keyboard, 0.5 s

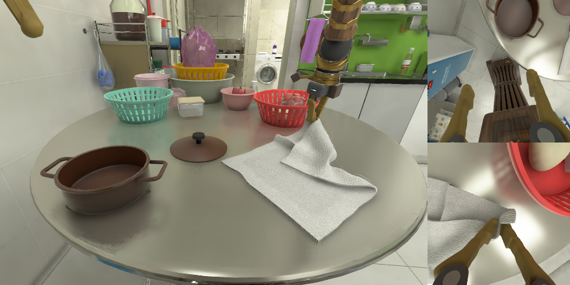R 317 201 608, 5 98 22, 81 -16 56, 4. L -212 -17 176, 0 100 0, 76 0 65, 100. Camera 1019, 0 43 90, 100 -1 0

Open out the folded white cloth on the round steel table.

R> d23 f30 w17 z20
